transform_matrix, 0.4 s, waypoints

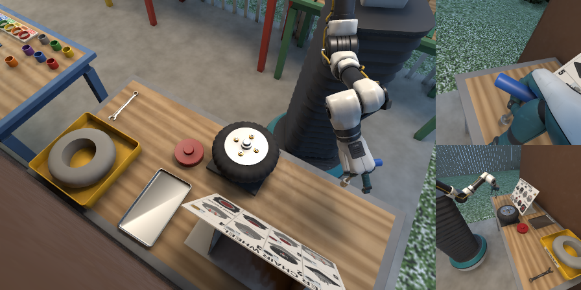R 575 -87 172, -8 29 -95, 94 33 2, 66, tips 15 -12 123, 19 32 78, 4 106 126, -10 37 59, -21 37 55. Base. Camera 961 -440 887, -51 -7 -86, -13 99 -1
matrix: -0.325 0.942 -0.083 0.575 0.896 0.335 0.293 -0.087 0.304 0.021 -0.953 0.172; gripper: 0.066; thumb: 0.015 -0.012 0.123; index: 0.019 0.032 0.078; middle: 0.004 0.106 0.126; ring: -0.010 0.037 0.059; little: -0.021 0.037 0.055
base: 0.000 0.000 0.000

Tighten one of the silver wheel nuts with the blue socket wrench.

matrix: -0.429 0.896 -0.117 0.563 0.851 0.444 0.281 -0.134 0.304 0.021 -0.953 0.236; gripper: 0.065; thumb: 0.015 -0.013 0.124; index: 0.018 0.032 0.078; middle: 0.004 0.106 0.125; ring: -0.010 0.039 0.057; little: -0.021 0.039 0.051
